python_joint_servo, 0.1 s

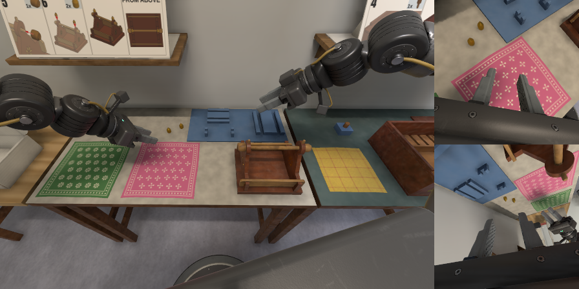R joints 107 69 -93 125 -50 9 99, 505 -265 225, 40 60 -69, -82 57 1, 38. L joints 106 36 -115 112 -32 -2 103, 556 92 126, 27 -57 -77, -90 -44 1, 35. Torso joints 657. Base. Head -15 50. Camera 125 -20 548, 62 -17 -77, -26 -97 0
right.servo_j([1.862, 1.208, -1.622, 2.181, -0.876, 0.159, 1.721])
right.gripper.move(0.038)
left.servo_j([1.855, 0.621, -2.006, 1.963, -0.567, -0.030, 1.799])
left.gripper.move(0.035)
torso.move(0.657)
base.move(0.000, 0.000, 0.000)
head.move(-0.262, 0.873)

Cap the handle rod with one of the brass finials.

right.servo_j([1.836, 1.057, -1.627, 2.154, -0.899, 0.020, 1.850])
right.gripper.move(0.036)
left.servo_j([1.842, 0.624, -2.014, 1.910, -0.602, -0.063, 1.867])
head.move(-0.261, 0.871)
